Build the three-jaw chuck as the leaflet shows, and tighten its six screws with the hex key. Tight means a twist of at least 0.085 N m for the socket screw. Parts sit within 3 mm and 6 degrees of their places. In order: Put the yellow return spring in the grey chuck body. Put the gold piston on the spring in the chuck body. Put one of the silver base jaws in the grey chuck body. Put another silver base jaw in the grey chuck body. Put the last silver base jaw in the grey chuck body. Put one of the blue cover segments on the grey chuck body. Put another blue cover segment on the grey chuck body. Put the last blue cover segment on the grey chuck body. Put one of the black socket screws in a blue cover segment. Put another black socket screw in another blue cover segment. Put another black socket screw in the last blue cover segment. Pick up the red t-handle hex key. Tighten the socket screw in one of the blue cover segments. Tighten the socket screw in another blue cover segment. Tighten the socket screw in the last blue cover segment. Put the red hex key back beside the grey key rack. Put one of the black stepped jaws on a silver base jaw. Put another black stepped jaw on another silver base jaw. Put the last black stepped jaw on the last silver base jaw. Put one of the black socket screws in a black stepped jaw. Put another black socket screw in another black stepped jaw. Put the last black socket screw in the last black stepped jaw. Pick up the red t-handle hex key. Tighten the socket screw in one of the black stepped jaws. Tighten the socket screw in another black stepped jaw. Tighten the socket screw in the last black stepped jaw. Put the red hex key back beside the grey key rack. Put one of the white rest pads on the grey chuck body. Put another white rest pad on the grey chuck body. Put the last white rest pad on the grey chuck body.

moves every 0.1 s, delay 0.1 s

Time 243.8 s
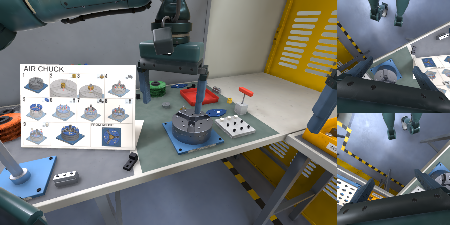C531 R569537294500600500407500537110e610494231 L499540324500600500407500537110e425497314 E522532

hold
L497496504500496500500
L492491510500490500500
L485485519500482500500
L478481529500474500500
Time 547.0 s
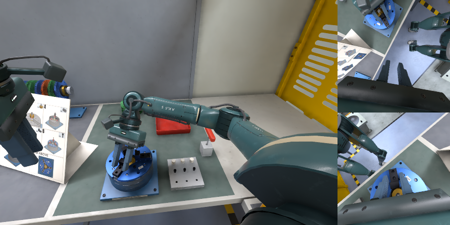C534 R458605326477581446408501540030e543567339 L436553297500600500537500407022e395496233 E463534

R502477500
R512478502503500498500
R525483504507500497500
R541491508511500495500
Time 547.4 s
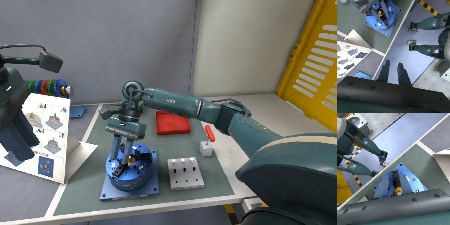C534 R460597327478582447408501540030e544564340 L436551297500600500537500407022e395496233 E463534

R553499510514500494500
R560505511516500493500
R558509511516500492500
R554518511517500492500
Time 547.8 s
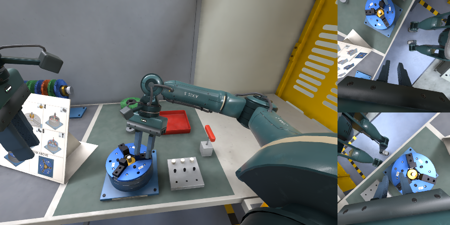C534 R480595331485592464408500540030e561558339 L436551297500600500537500407022e395496233 E463534

R547528511518499492500
R536537509517500492500
R524539507515500493500
R513533505510500495500
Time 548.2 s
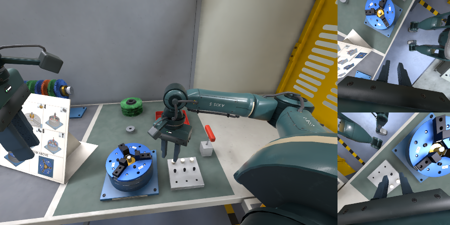C534 R500605335496599488408501540030e576555333 L436551297500600500537500407022e395496233 E463534

R507523503507500497500
R502512501
hold
hold
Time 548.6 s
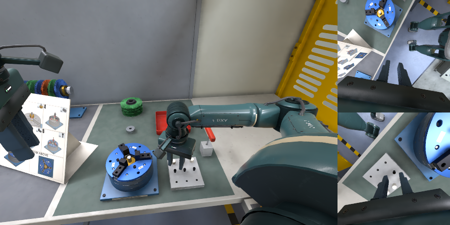C534 R504616336501600500408501540030e578557331 L436551297500600500537500407022e395496233 E463534

hold
R499508499500500499490
R498516498
R498519498499500500500
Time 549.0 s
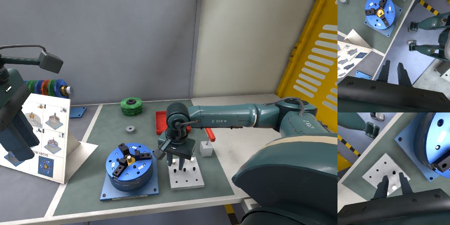C534 R504618336502600500408502540024e577559332 L436551297500600500537500407022e395496233 E463534

R499515499
R500509500
hold
hold
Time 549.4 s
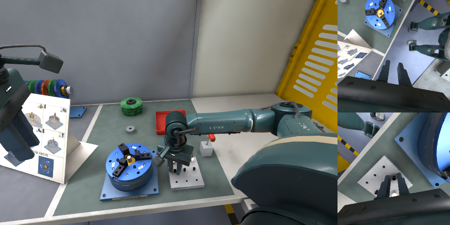C534 R503623335501600499408502540020e577560331 L436551297500600500537500407022e395496233 E463534

hold
R500500500500500500480
hold
hold
hold
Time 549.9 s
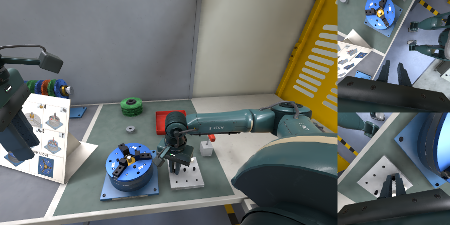C534 R503623335501600499408502540009e577560331 L436551297500600500537500407022e395496233 E463534

hold
hold
R500487499 L500491500
R500474499 L500482499
R500466500 L500473499
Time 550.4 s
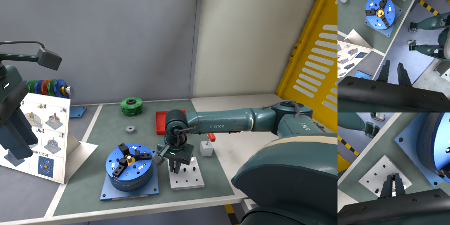C534 R503620335501600499408502540009e577560331 L436549297500600500537500407022e395496233 E463534

R498462499 L500470500e508488496
R494455498 L500474500
R488451497 L500481500
R473457494e468493517 L500490500
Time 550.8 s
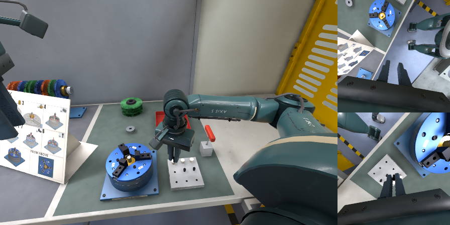C534 R501603335501600499408501540009e576555333 L436538297500600500537500407022e398491232 E463534

R458468491e452496521
R448482488e443494520
R444492487e443488516
R444498488e443491510
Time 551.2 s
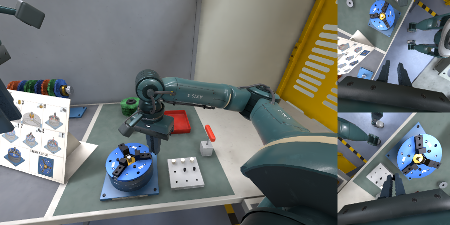C534 R483591331502600499408502540009e558553341 L436536297500600500536500407022e399491232 E463534

R444503489500499501500e446497505
R451511490e455504500
R462517492
R478520495
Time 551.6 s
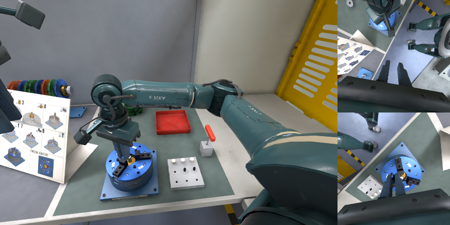C534 R460595326502600499408502539009e532551343 L436536297500600500537500407022e399491232 E463534

R491519498
R498512500
hold
hold
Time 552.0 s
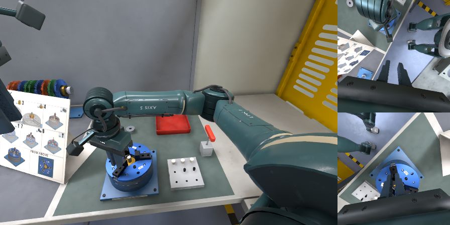C534 R458600325501600499408501539009e530554342 L436536297500600500537500407022e399491232 E463534

hold
R501501501500500501500
R501502503501501501500
R501503503
R500504502
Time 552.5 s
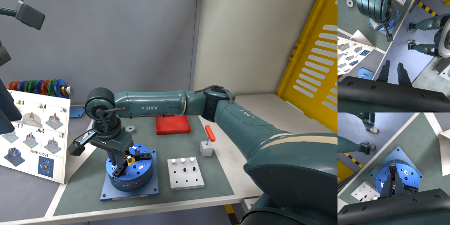C534 R458600326500600500408500540009e531554342 L436536297500600500537500407022e399491232 E463534

R500505501
R500505501500500501500
R500505500
R500505500
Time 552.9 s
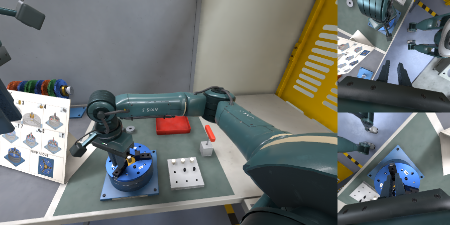C534 R458602327500600500408500540009e531555342 L436536297500600500537500407022e399491232 E463534

R500505500
R500505500
R500505500
R500505500
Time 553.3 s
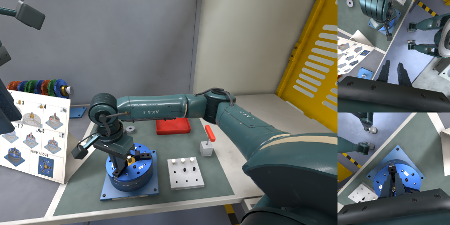C534 R458604327499600500408500540009e532556342 L436536297500600500537500407022e399491232 E463534

R500504500
hold
L500500500
R500502500
hold
R500500500
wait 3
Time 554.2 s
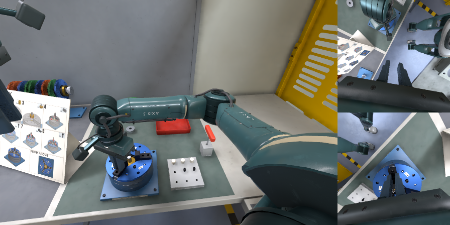C534 R458605327499600500408500540009e532556342 L436536297500600500537500407022e399491232 E463534

R500500500500500500511
hold
hold
hold
hold
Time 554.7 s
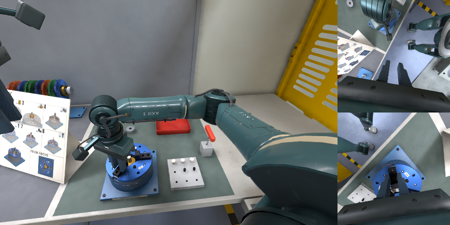C534 R458605327499600500408500540020e532556342 L436536297500600500537500407022e399491232 E463534

hold
R500498500
R500494500
R503486501
R512477502500502500500
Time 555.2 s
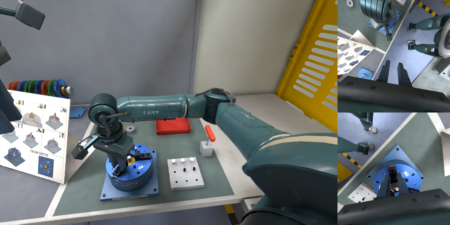C534 R458604327499600500408500540020e532556342 L436536297500600500537500407022e399491232 E463534

R526475505500504500500
R545485510500507499500
R558498514500509499500
R563508514500510499500
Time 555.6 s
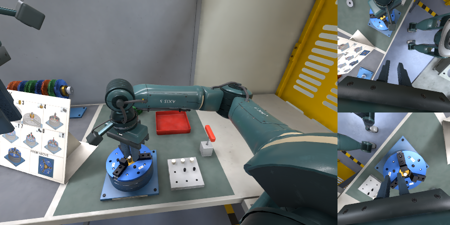C534 R472596330500600500412500547020e542552343 L436536297500600500537500407022e399491232 E463534

R562514514499511499500
R559523513499511499500
R555530513500511499500
R549534511500510499500
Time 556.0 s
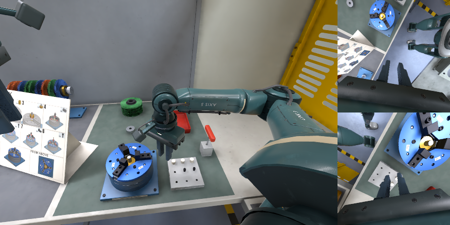C534 R497603335500600499420501560020e569551337 L436536297500600500537500407022e399491232 E463534

R540531509500508500500
R528524507500506500500
R518516504
R507508502
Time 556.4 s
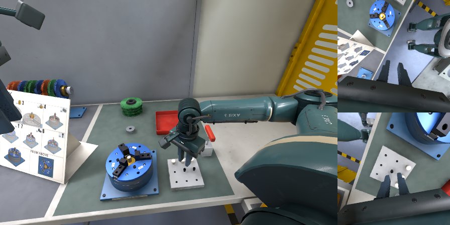C534 R512615339501600499427501568020e585550328 L436536297500600500537500407022e399491232 E463534

R502502501500501500500
hold
hold
R498508497
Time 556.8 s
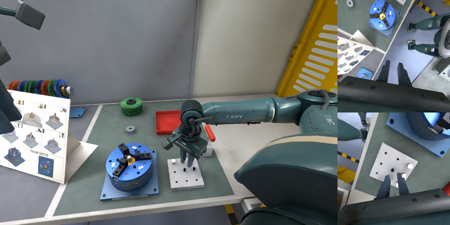C534 R514616339501600499428501569020e587549327 L436536297500600500537500407022e399491232 E463534

R497516495
R498519496
R499516499
R500509500
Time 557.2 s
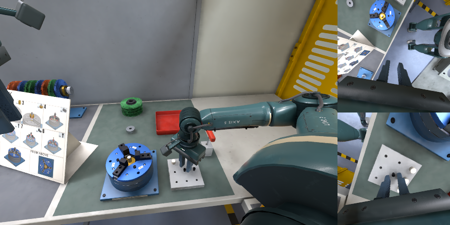C534 R513622338501600499428501569020e586551328 L436536297500600500537500407022e399491232 E463534

hold
hold
R500500500500500500480
hold
hold
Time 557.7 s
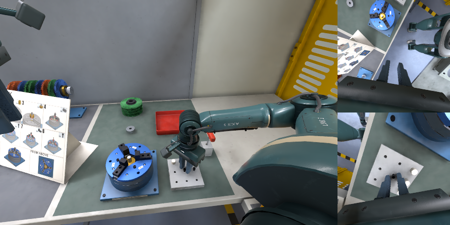C534 R513623338501600499428501569014e585552328 L436536297500600500537500407022e399491232 E463534

hold
hold
hold
R500487500
R500474500
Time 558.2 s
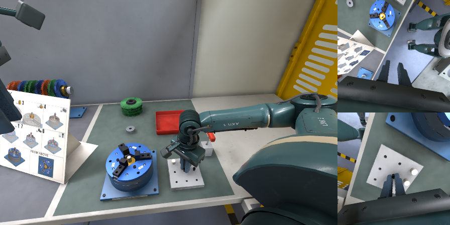C534 R513622338501600499428501569009e586551328 L436536297500600500537500407022e399491232 E463534

R496465500500503500500
R489462499500507500500
R474461501500516500500e476498516
R461464502500524500500
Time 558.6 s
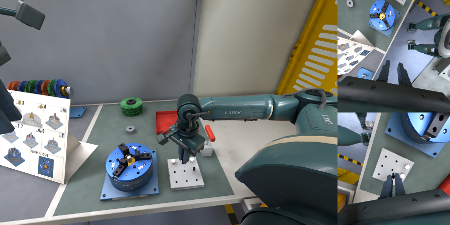C534 R509608338500600500433500574009e585549329 L436536297500600500537500407022e399491232 E463534

R452469503500528500500
R447475502500529500500
R448486502500527500500
R453497502500524501500
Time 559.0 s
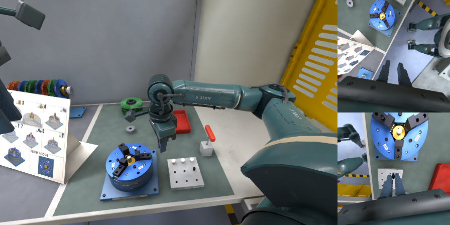C534 R486596339501600499472501596009e560551340 L436536297500600500537500407022e399491232 E463534

R467507502500517501500
R482513501501509501500
R494511500
R498505500500501500500
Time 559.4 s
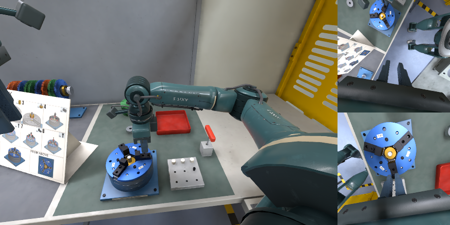C534 R477599339500600500488500599009e551554342 L436536297500600500537500407022e399491232 E463534

hold
hold
hold
R499500501
R497502501499500500500
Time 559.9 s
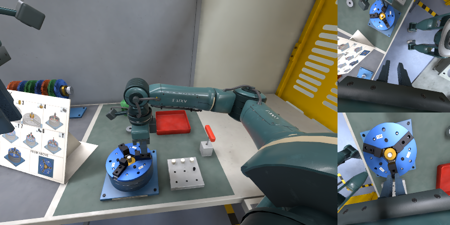C534 R477599339500600500489500599009e551554342 L436536297500600500537500407022e399491232 E463534

R497503501
R498504500499500499500
R499505500
R500505500
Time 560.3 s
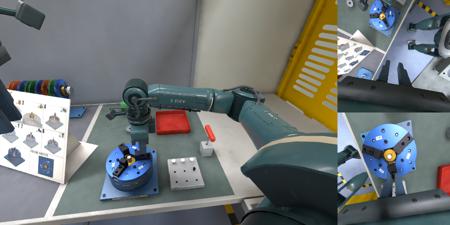C534 R476600340501600499489502599009e550555342 L436536297500600500537500407022e399491232 E463534

R500505500
R500505500
R500506500
R500506500
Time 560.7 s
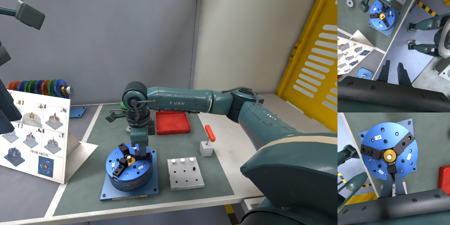C534 R476603340501600498489502599009e550555342 L436536297500600500537500407022e399491232 E463534

R500505500
R500504500
R500503500
hold
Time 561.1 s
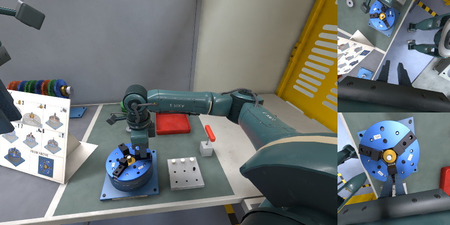C534 R476605340501600498489502599009e550556342 L436536297500600500537500407022e399491232 E463534

hold
R500501500500500500511
hold
hold
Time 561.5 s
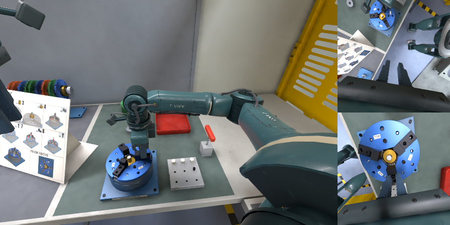C534 R476605340501600499489501599017e550556342 L436536297500600500537500407022e399491232 E463534

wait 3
R500497500
R500491500
R509489500500502500500
R524492499500505500500
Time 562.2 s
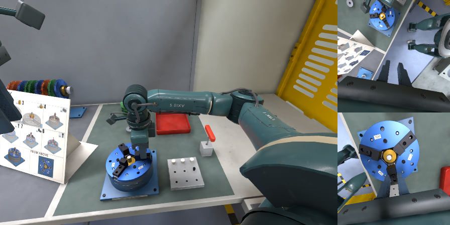C534 R476603340501600499489501599020e551555342 L436536297500600500537500407022e399491232 E463534

R541499498500508500500
R552507497500511500500
R558514498500512500500
R558518498500512500500
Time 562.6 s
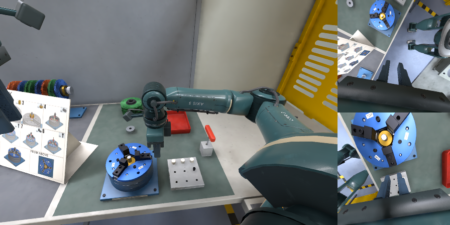C534 R494603339501600499502501600020e571553336 L436536297500600500537500407022e399491232 E463534

R555521497500512500500
R549523497500512500500
R539521498500509500500
R527516499500506500500
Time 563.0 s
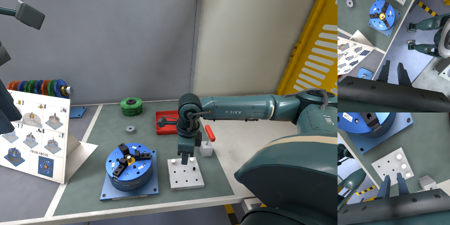C534 R514611338500600499517501599020e588549327 L436536297500600500537500407022e399491232 E463534

R516510499500504500500
R507504500
hold
hold
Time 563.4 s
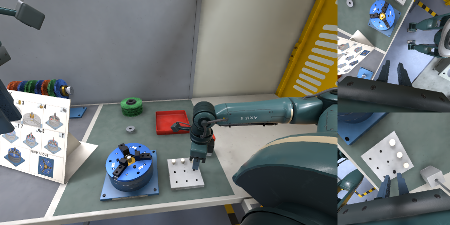C534 R522616337500600499523501597020e594545322 L436536297500600500537500407022e399491232 E463534

R497508502500500499500
R494516504
R495519503
R498515501
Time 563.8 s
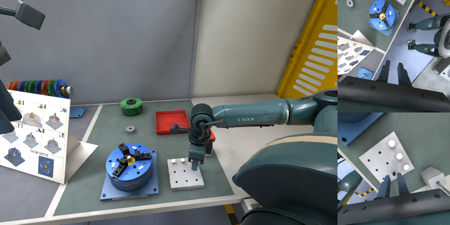C534 R521620338501600499523500597020e591548324 L436536297500600500537500407022e399491232 E463534

R500509500
R500503500500500500500
hold
hold
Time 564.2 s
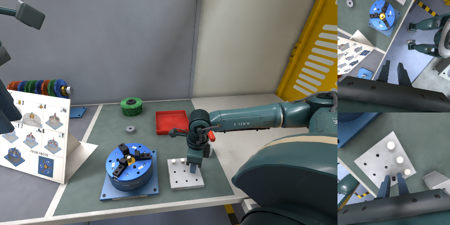C534 R521623338501600499523501597020e591549324 L436536297500600500537500407022e399491232 E463534

R500500500500500500480
hold
hold
hold
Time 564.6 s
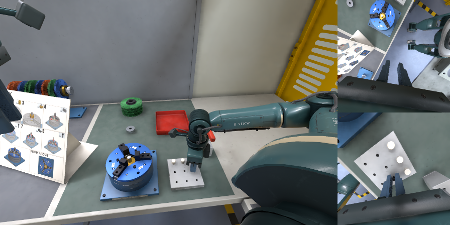C534 R521623339501600499523500597009e591549324 L436536297500600500537500407022e399491232 E463534

hold
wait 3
R500488500
R500474500
R499464500500501500500
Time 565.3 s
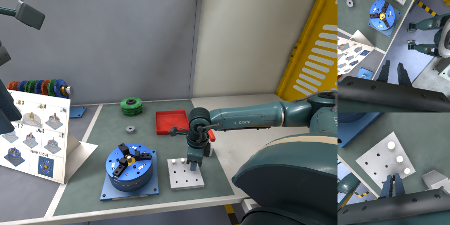C534 R520620338501600499523500597009e591549324 L436536297500600500537500407022e399491232 E463534

R497460500500503500500
R489453501500508500500
R480450503500513499500e482498516
R464460506499516499500
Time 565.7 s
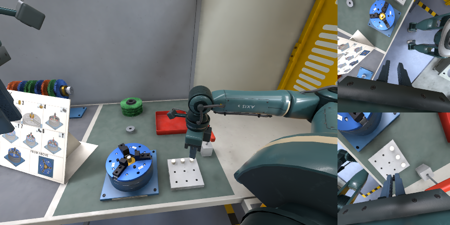C534 R517602339501600499531500595009e591546324 L436536297500600500537500407022e399491232 E463534

R450472509499517500500
R443486509500517500500
R440492510501516500500
R439497510500515500500
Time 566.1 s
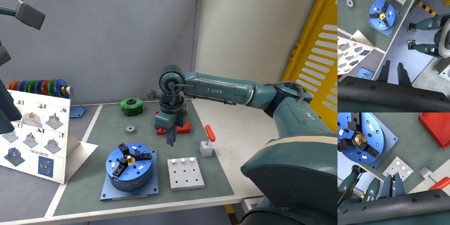C534 R497591342502600498553500585009e573549336 L436536297500600500537500407022e399491232 E463534

R438499510500515500500
R439501510501515500500
R439503510501515501500
R445510509501514501500
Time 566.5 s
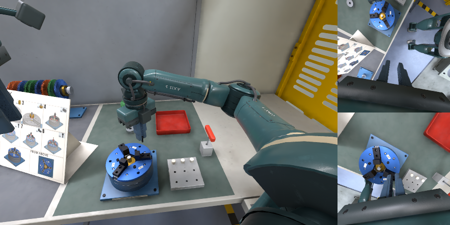C534 R468591347502600498572500569009e540551343 L436536297500600500537500407022e399491232 E463534

R454516508500513501500
R472520506500508501500
R488520503501504501500
R497513502
